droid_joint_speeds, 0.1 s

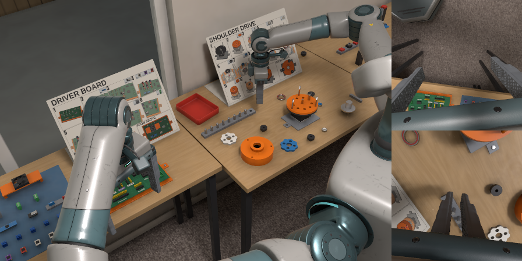R joints 103 57 -113 94 96 -78 0, 615 -421 86, -1 -1 -100, -58 81 0, 16. L joints 122 64 -88 116 118 -111 58, 447 364 358, 0 0 -100, 0 100 0, 128. Torso joints 634. Base. Camera -40 654 1046, 51 -54 -66, -77 -63 -8

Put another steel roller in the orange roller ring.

[-0.22, -0.21, -0.02, -0.25, -0.03, 0.19, -0.02, 0.88, 0.00, 0.00, 0.00, 0.02, 0.00, 0.00, 0.01, 0.00, 0.004, 0.000, 0.000, 0.00]
